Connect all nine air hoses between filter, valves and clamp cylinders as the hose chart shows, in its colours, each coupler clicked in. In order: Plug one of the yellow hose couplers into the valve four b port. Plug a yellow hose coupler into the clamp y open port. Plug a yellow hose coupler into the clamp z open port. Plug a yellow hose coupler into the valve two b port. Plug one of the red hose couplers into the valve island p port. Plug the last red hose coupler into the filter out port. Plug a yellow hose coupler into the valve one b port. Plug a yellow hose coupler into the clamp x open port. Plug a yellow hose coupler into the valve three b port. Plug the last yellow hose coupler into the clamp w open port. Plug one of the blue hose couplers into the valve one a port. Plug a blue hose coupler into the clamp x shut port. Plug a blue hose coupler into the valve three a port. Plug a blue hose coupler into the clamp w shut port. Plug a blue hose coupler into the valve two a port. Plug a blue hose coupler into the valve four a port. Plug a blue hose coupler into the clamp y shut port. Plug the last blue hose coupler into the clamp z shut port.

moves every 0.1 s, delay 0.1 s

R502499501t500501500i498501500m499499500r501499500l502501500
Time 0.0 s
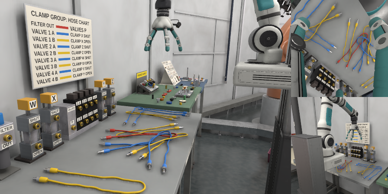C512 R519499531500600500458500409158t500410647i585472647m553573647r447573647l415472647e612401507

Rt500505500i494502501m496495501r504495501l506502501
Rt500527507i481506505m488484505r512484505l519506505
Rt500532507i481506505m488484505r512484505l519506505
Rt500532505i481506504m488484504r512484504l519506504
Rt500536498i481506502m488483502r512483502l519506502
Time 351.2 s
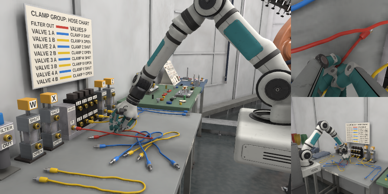C512 R466591487453588498468486594014t500491646i480507593m516521646r499510646l512504624e555460453

hold
hold
R502497501
R502495501
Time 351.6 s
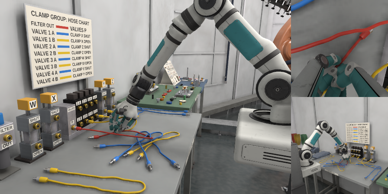C512 R466591487453588498468486594014t500491646i480507593m516521646r499510646l512504624e555460453

R503492501
R504490501
R505488501
R504487501
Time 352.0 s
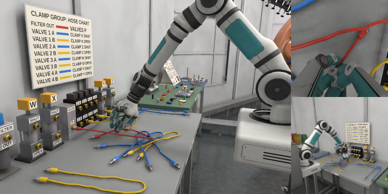C512 R467587487453588498468485593014t500491646i480507593m516521646r499510646l512504624e557458452

R504487501
R505487501
R505485501500499501500
R505484500500498501500
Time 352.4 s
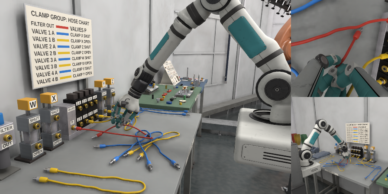C512 R468583488453588498468486594014t500491646i480507593m516521646r499510646l512504624e560456451

R504483499500497501500
R504482498500497501500
R504481497500497501500
R505482496499496501500
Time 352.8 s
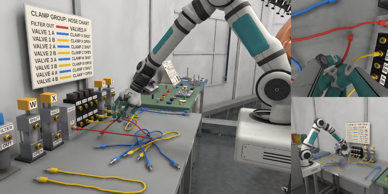C512 R470574487452588496464485592014t500491646i480507593m516521646r499510646l512504624e566452449

R504481497499496502500
R504481497500496502500
R504482497500496501500
R504484498500496501500
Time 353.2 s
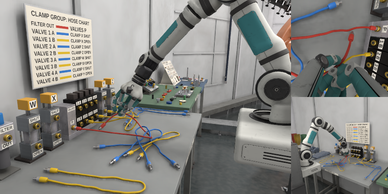C512 R471567485450586492459484590014t500491646i480507593m516521646r499510646l512504624e570449446

R503487499
R502491499499499501500
hold
R501498500500499500500
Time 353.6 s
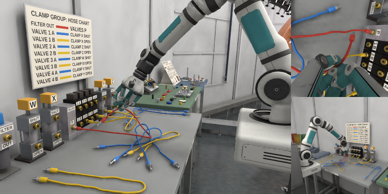C512 R472562485449586490456484588014t500491646i480507593m516521646r499510646l512504624e572448445

hold
hold
hold
hold
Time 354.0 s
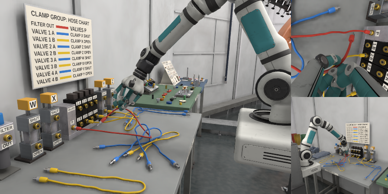C512 R472562484450586490455484588014t500491646i480507593m516521646r499510646l512504624e572448445

R502500501
R503500502501499498500
R505499503501497496500
R505499503501495495500
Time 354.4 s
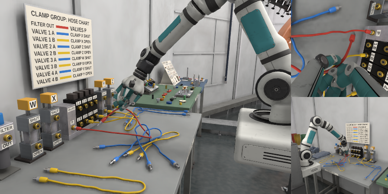C512 R472562485452587490454484587014t500491646i480507593m516521646r499510646l512504624e572448446

R506500504502495495500
R506500504502495494500
R507500504502495494500
R507500504502494494500
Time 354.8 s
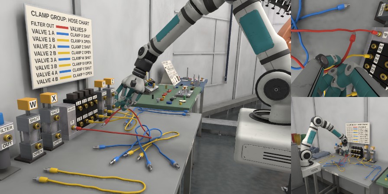C512 R475562486459590489447486584014t500491646i480507593m516521646r499510646l512504624e571449446

R507500504502494494500
R506501505502495494500
R505503503501496495500
R504506502501497497500
